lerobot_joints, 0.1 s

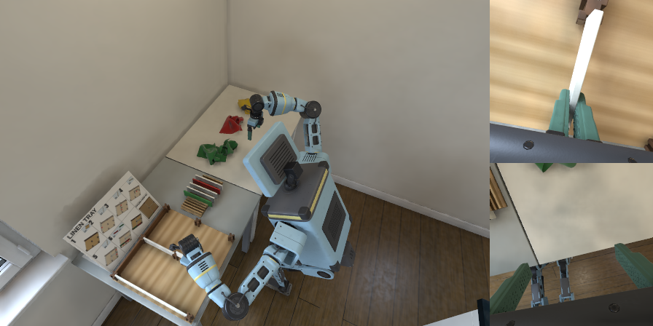R joints 10 144 48 89 138 -97 37, 474 -266 1120, 0 0 -100, 0 -100 0, 110. L joints 126 84 -78 110 -86 101 29, 436 472 885, 2 0 -100, 4 -100 0, 7. Torso joints 282. Base. Camera 51 791 2191, 26 -59 -77, -89 -45 4
{"right_j1.pos": 10.4, "right_j2.pos": 144.0, "right_j3.pos": 47.8, "right_j4.pos": 89.2, "right_j5.pos": 137.8, "right_j6.pos": -97.4, "right_j7.pos": 36.6, "right_grip.pos": 100, "left_j1.pos": 126.4, "left_j2.pos": 83.8, "left_j3.pos": -78.5, "left_j4.pos": 109.9, "left_j5.pos": -85.9, "left_j6.pos": 100.9, "left_j7.pos": 28.6, "left_grip.pos": 7, "t1.pos": 282.3, "forward.pos": 0.0, "left.pos": 0.0, "turn_left.pos": 0.0}

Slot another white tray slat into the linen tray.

{"right_j1.pos": 10.4, "right_j2.pos": 144.0, "right_j3.pos": 47.9, "right_j4.pos": 89.2, "right_j5.pos": 137.8, "right_j6.pos": -97.5, "right_j7.pos": 36.6, "right_grip.pos": 100, "left_j1.pos": 125.6, "left_j2.pos": 83.6, "left_j3.pos": -78.9, "left_j4.pos": 109.7, "left_j5.pos": -86.1, "left_j6.pos": 100.6, "left_j7.pos": 28.5, "left_grip.pos": 0, "t1.pos": 282.3, "forward.pos": -0.1, "left.pos": 0.0, "turn_left.pos": 0.0}
